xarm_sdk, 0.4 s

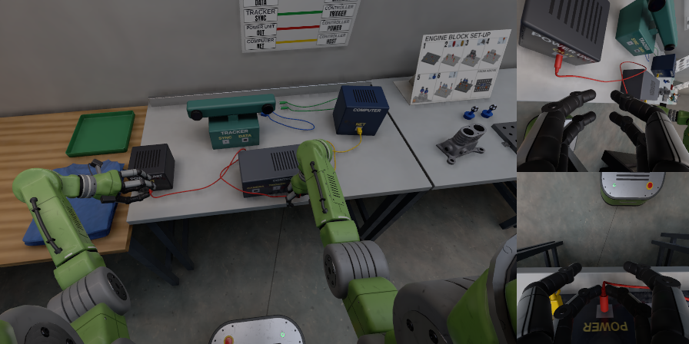R 514 -202 893, 1 0 -100, -4 100 0, 59, tips 18 -38 147, 18 38 147, -18 9 143, -18 -8 143. L 541 290 1015, 36 -63 -69, 16 -69 71, 20, tips 18 18 146, 18 -18 147, -18 -18 146, -18 18 147. Base. Head -6 55. Camera 101 -7 1670, 57 -6 -82, -11 -99 0
right.set_servo_cartesian([514.4, -202.4, 892.8, -179.9, 0.9, -177.9])
right.set_gripper_position(400)
right.move_thumb(18.3, -37.8, 146.8)
right.move_index(18.4, 37.5, 146.9)
right.move_middle(-18.4, 8.9, 143.2)
right.move_ring(-18.4, -7.8, 142.8)
left.set_servo_cartesian([540.8, 290.0, 1014.6, 134.3, -8.6, 21.7])
left.set_gripper_position(135)
left.move_thumb(18.4, 18.0, 146.4)
left.move_index(18.4, -18.0, 147.0)
left.move_middle(-18.4, -17.8, 146.3)
left.move_ring(-18.4, 18.1, 146.8)
base.move(0.0, 0.0, 0.0)
head.move(-6.1, 54.9)

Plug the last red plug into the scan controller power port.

right.set_servo_cartesian([526.5, -201.1, 897.3, -180.0, 1.5, -178.1])
right.set_gripper_position(404)
right.move_thumb(18.3, -38.2, 147.0)
right.move_index(18.4, 37.8, 147.0)
right.move_middle(-18.4, -6.4, 135.6)
right.move_ring(-18.4, 8.3, 134.7)
left.set_servo_cartesian([541.9, 290.1, 1014.0, 134.3, -8.5, 21.7])
left.set_gripper_position(133)
left.move_thumb(18.4, 17.9, 146.4)
left.move_index(18.4, -17.2, 147.1)
left.move_middle(-18.4, -17.9, 146.1)
left.move_ring(-18.4, 18.0, 146.8)
base.move(0.1, 0.0, 0.0)
head.move(-6.1, 54.8)
